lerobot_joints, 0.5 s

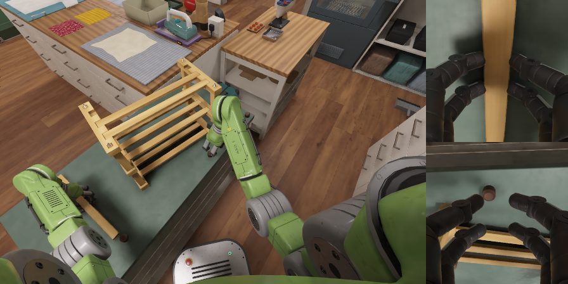R joints -10 -11 54 72 135 136 9, 505 -97 132, 12 11 -99, -67 74 1, 25, tips 18 -21 146, 18 20 146, -18 21 147, -18 -21 147. L joints 39 -13 66 35 146 107 -120, 407 464 15, 0 0 -100, 68 -73 0, 21, tips 18 18 145, 18 -19 146, -18 -19 146, -18 18 146. Torso joints 764. Base. Camera 102 -12 798, 54 -10 -84, -19 -98 0
{"right_j1.pos": -10.3, "right_j2.pos": -11.3, "right_j3.pos": 54.0, "right_j4.pos": 72.0, "right_j5.pos": 134.5, "right_j6.pos": 135.9, "right_j7.pos": 9.1, "right_grip.pos": 20, "right_thumb_x.pos": 18.3, "right_thumb_y.pos": -20.6, "right_thumb_z.pos": 146.3, "right_index_x.pos": 18.4, "right_index_y.pos": 20.4, "right_index_z.pos": 146.5, "right_middle_x.pos": -18.4, "right_middle_y.pos": 20.6, "right_middle_z.pos": 147.1, "right_ring_x.pos": -18.4, "right_ring_y.pos": -20.7, "right_ring_z.pos": 146.6, "left_j1.pos": 39.2, "left_j2.pos": -13.4, "left_j3.pos": 66.4, "left_j4.pos": 34.9, "left_j5.pos": 146.2, "left_j6.pos": 106.6, "left_j7.pos": -120.4, "left_grip.pos": 17, "left_thumb_x.pos": 18.2, "left_thumb_y.pos": 18.3, "left_thumb_z.pos": 145.4, "left_index_x.pos": 18.4, "left_index_y.pos": -18.7, "left_index_z.pos": 145.5, "left_middle_x.pos": -18.4, "left_middle_y.pos": -18.7, "left_middle_z.pos": 145.8, "left_ring_x.pos": -18.4, "left_ring_y.pos": 18.4, "left_ring_z.pos": 145.7, "t1.pos": 763.9, "forward.pos": 0.0, "left.pos": 0.0, "turn_left.pos": 0.0}

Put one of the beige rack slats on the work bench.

{"right_j1.pos": -10.3, "right_j2.pos": -11.3, "right_j3.pos": 54.0, "right_j4.pos": 71.9, "right_j5.pos": 134.5, "right_j6.pos": 135.9, "right_j7.pos": 9.1, "right_grip.pos": 20, "right_thumb_x.pos": 17.9, "right_thumb_y.pos": -20.8, "right_thumb_z.pos": 146.5, "right_index_x.pos": 18.4, "right_index_y.pos": 20.5, "right_index_z.pos": 146.1, "right_middle_x.pos": -18.4, "right_middle_y.pos": 20.7, "right_middle_z.pos": 147.0, "right_ring_x.pos": -18.4, "right_ring_y.pos": -21.2, "right_ring_z.pos": 146.1, "left_j1.pos": 39.3, "left_j2.pos": -13.3, "left_j3.pos": 66.3, "left_j4.pos": 34.9, "left_j5.pos": 146.2, "left_j6.pos": 106.5, "left_j7.pos": -120.4, "left_grip.pos": 20, "left_thumb_x.pos": 18.2, "left_thumb_y.pos": 21.2, "left_thumb_z.pos": 145.8, "left_index_x.pos": 18.4, "left_index_y.pos": -20.1, "left_index_z.pos": 145.8, "left_middle_x.pos": -18.4, "left_middle_y.pos": -21.6, "left_middle_z.pos": 146.3, "left_ring_x.pos": -18.4, "left_ring_y.pos": 21.0, "left_ring_z.pos": 146.3, "t1.pos": 764.0, "forward.pos": 0.1, "left.pos": 0.1, "turn_left.pos": 0.0}
